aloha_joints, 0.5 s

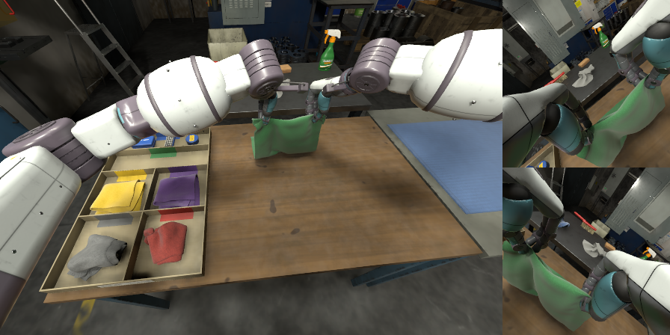R joints 124 65 -104 115 59 -54 52, 737 -280 1013, 6 0 -100, 98 17 6, 1, tips 22 49 152, 29 71 154, 6 70 153. L joints 98 21 -73 105 39 -89 65, 739 -110 1017, 6 0 -100, -98 18 -6, 3, tips 23 -48 151, 29 -73 154, 5 -71 153. Torso joints 456. Base. Head -6 50. Camera 204 -8 1409, 63 -6 -77, -10 -100 0
[1.706, 0.363, -1.266, 1.838, 0.676, -1.553, 1.138, 0.03, 0.023, -0.048, 0.151, 0.029, -0.073, 0.154, 0.005, -0.071, 0.153, 2.159, 1.135, -1.813, 2.004, 1.031, -0.939, 0.902, 0.01, 0.022, 0.049, 0.152, 0.029, 0.071, 0.154, 0.006, 0.070, 0.153, 0.456, 0.000, 0.000, 0.000, -0.099, 0.881]

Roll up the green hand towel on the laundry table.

[1.594, 0.394, -1.339, 1.985, 0.596, -1.590, 1.261, 0.00, 0.024, -0.070, 0.142, 0.029, -0.055, 0.147, 0.006, -0.065, 0.150, 2.050, 1.223, -1.851, 2.156, 0.880, -0.935, 1.014, 0.00, 0.024, 0.073, 0.142, 0.029, 0.055, 0.148, 0.007, 0.064, 0.151, 0.456, 0.000, 0.000, 0.000, -0.099, 0.880]
